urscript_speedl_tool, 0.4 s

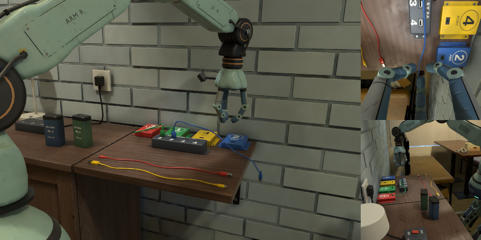R 146 237 913, -3 100 1, 78 2 63, 22, tips 0 -19 147, 17 10 146, -16 9 146. Base. Camera 1159, 0 26 97, 100 -1 0

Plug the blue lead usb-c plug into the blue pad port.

speedl(in_tool([-0.155, 0.089, 0.064, 0.08, 0.13, 0.00]), a=5)
rq_move(215)
set_thumb([0.000, 0.000, 0.000])
set_index([0.000, 0.000, 0.000])
set_middle([0.000, 0.000, 0.000])
set_base([0.000, 0.000, 0.000])
